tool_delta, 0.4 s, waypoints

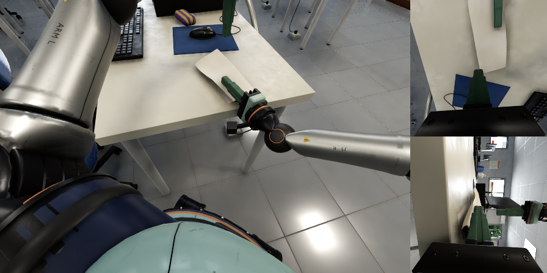R 61 312 408, -48 -1 88, 7 -100 3, 0. L 63 229 525, 1 99 11, -89 6 -46, 0. Camera 1082, 0 83 56, 100 0 0

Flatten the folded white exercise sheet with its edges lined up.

R502491499500499500500 L501500499500500500501
